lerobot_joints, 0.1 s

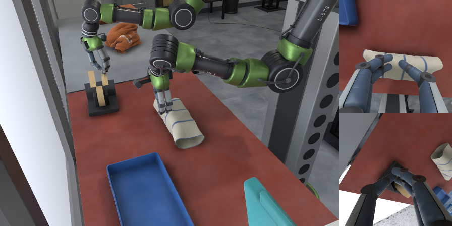R joints 14 33 69 -7 -85 -147, 645 -338 122, -21 31 -93, -66 66 37, 0, tips 0 -7 146, 12 1 147, -12 4 148. L joints -17 13 97 39 -97 116, 514 20 113, -3 1 -100, -1 -100 -1, 12, tips 0 15 146, 12 -14 147, -12 -14 147. Torso joints 649. Base. Camera 752 764 635, -27 -77 -57, -93 36 -4
{"right_j1.pos": 13.8, "right_j2.pos": 33.4, "right_j3.pos": 69.4, "right_j4.pos": -6.9, "right_j5.pos": -85.3, "right_j6.pos": -147.2, "right_grip.pos": 0, "right_thumb_x.pos": 0.0, "right_thumb_y.pos": -6.5, "right_thumb_z.pos": 146.2, "right_index_x.pos": 11.5, "right_index_y.pos": 0.9, "right_index_z.pos": 147.0, "right_middle_x.pos": -11.5, "right_middle_y.pos": 3.8, "right_middle_z.pos": 147.9, "left_j1.pos": -16.6, "left_j2.pos": 13.3, "left_j3.pos": 96.9, "left_j4.pos": 38.7, "left_j5.pos": -96.9, "left_j6.pos": 116.0, "left_grip.pos": 9, "left_thumb_x.pos": 0.0, "left_thumb_y.pos": 15.0, "left_thumb_z.pos": 145.7, "left_index_x.pos": 11.5, "left_index_y.pos": -14.0, "left_index_z.pos": 146.7, "left_middle_x.pos": -11.5, "left_middle_y.pos": -13.7, "left_middle_z.pos": 146.6, "t1.pos": 649.2, "forward.pos": 0.0, "left.pos": 0.0, "turn_left.pos": 0.0}

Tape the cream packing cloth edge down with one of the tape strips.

{"right_j1.pos": 10.4, "right_j2.pos": 28.5, "right_j3.pos": 78.0, "right_j4.pos": -13.0, "right_j5.pos": -82.5, "right_j6.pos": -148.9, "right_grip.pos": 0, "right_thumb_x.pos": 0.0, "right_thumb_y.pos": 1.2, "right_thumb_z.pos": 142.7, "right_index_x.pos": 11.5, "right_index_y.pos": -4.8, "right_index_z.pos": 144.0, "right_middle_x.pos": -11.5, "right_middle_y.pos": -3.4, "right_middle_z.pos": 144.2, "left_j1.pos": -16.6, "left_j2.pos": 13.2, "left_j3.pos": 97.0, "left_j4.pos": 38.7, "left_j5.pos": -96.9, "left_j6.pos": 116.0, "left_grip.pos": 10, "left_thumb_x.pos": 0.0, "left_thumb_y.pos": 15.6, "left_thumb_z.pos": 145.6, "left_index_x.pos": 11.5, "left_index_y.pos": -14.4, "left_index_z.pos": 146.4, "left_middle_x.pos": -11.5, "left_middle_y.pos": -13.9, "left_middle_z.pos": 146.4, "t1.pos": 649.2, "forward.pos": -0.1, "left.pos": 0.0, "turn_left.pos": 0.0}
